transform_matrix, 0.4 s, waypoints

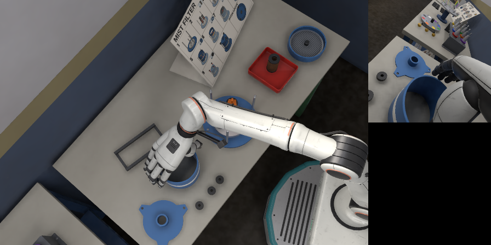R 693 62 974, 0 0 -100, 49 87 0, 136, tips 21 -27 169, 30 160 170, 6 161 171, -17 161 166, -40 158 138. Camera 474 298 2308, 18 -27 -95, -95 -29 -9
matrix: -0.869 0.495 -0.004 0.693 0.495 0.869 -0.002 0.062 0.003 -0.004 -1.000 0.974; gripper: 0.136; thumb: 0.021 -0.027 0.169; index: 0.030 0.160 0.170; middle: 0.006 0.161 0.171; ring: -0.017 0.161 0.166; little: -0.040 0.158 0.138

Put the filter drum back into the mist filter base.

matrix: -0.869 0.495 -0.004 0.694 0.495 0.869 -0.002 0.061 0.002 -0.004 -1.000 0.972; thumb: 0.021 -0.028 0.168; middle: 0.006 0.160 0.171; ring: -0.018 0.161 0.166; little: -0.040 0.158 0.139
